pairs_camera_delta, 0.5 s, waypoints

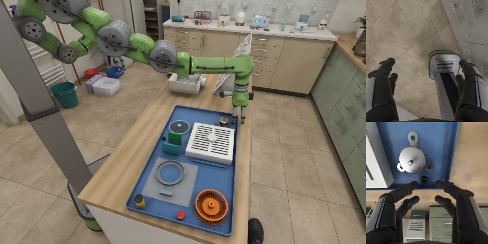R 259 -19 877, 11 78 61, 24 -62 75, 34, tips 18 -25 146, 18 24 147, -18 25 147, -18 -25 147. L -448 -382 1267, -1 77 64, 65 49 -57, 126, tips 18 74 147, 18 -74 147, -18 -74 147, -18 74 147. Base. Camera 581, 1 -77 -64

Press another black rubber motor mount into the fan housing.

R: position x=+0 y=+9 z=+2 rotation rx=+0.0 ry=+0.0 rz=+0.0 grip=-10 thumb thumb_x=+0 thumb_y=+5 thumb_z=+0 index index_x=+0 index_y=-5 index_z=+0 middle middle_x=+0 middle_y=-5 middle_z=+0 ring ring_x=+0 ring_y=+6 ring_z=+0 | L: position x=-1 y=+0 z=+0 rotation rx=+0.0 ry=+0.1 rz=+0.0 | base forward=+0 left=+0 turn_left=+0.0
